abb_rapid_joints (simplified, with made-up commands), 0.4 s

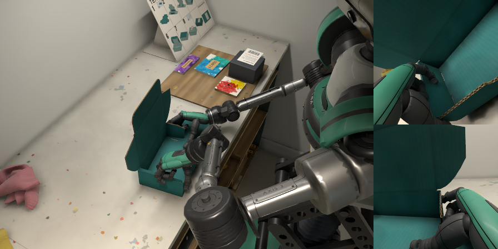R joints 2 36 -33 91 34 5 44, 482 -116 21, 39 72 -58, 90 -18 39, 58, tips 33 0 124, 15 103 124, 7 44 74, -10 40 66, -21 39 59. L joints 72 34 -106 111 22 -82 84, 428 93 52, 4 28 -96, -100 7 -2, 50, tips 14 1 124, 22 -85 123, 8 -43 71, -10 -41 65, -24 -58 99. Torso joints 332. Base. Camera 230 690 906, 18 -69 -70, -96 -28 2
T_ROB_R: MoveAbsJ [2.0,36.1,-33.5,91.1,34.4,5.2,44.1], v10, fine, tool0;
T_ROB_R: g_MoveTo 58.5;
T_ROB_R: Set_thumb [32.7,-0.3,123.9];
T_ROB_R: Set_index [15.4,102.9,124.3];
T_ROB_R: Set_middle [6.6,43.5,74.2];
T_ROB_R: Set_ring [-9.8,39.8,66.3];
T_ROB_R: Set_little [-21.4,39.3,59.3];
T_ROB_L: MoveAbsJ [71.7,34.2,-105.8,110.8,22.1,-82.4,83.7], v10, fine, tool0;
T_ROB_L: g_MoveTo 50.1;
T_ROB_L: Set_thumb [13.6,1.4,123.9];
T_ROB_L: Set_index [21.8,-84.8,123.2];
T_ROB_L: Set_middle [8.4,-42.7,70.7];
T_ROB_L: Set_ring [-9.6,-40.7,65.2];
T_ROB_L: Set_little [-23.8,-58.5,99.1];
Set_torso [332.3];
Set_base [0.0,0.0,0.0];

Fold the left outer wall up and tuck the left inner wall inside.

T_ROB_R: MoveAbsJ [2.2,35.1,-34.4,88.7,32.4,7.1,41.9], v40, fine, tool0;
T_ROB_R: g_MoveTo 55.2;
T_ROB_R: Set_thumb [-6.9,-3.4,119.8];
T_ROB_R: Set_index [18.2,91.4,127.5];
T_ROB_R: Set_ring [-9.8,39.8,66.4];
T_ROB_R: Set_little [-21.0,39.3,58.9];
T_ROB_L: MoveAbsJ [70.7,38.5,-102.7,112.9,25.2,-74.5,84.0], v50, fine, tool0;
T_ROB_L: g_MoveTo 48.7;
T_ROB_L: Set_thumb [14.7,-1.5,124.3];
T_ROB_L: Set_index [20.7,-86.5,123.3];
T_ROB_L: Set_middle [7.2,-42.9,71.1];
T_ROB_L: Set_little [-22.6,-58.5,99.1];
Set_torso [331.2];
Set_base [0.0,-0.1,-0.1];
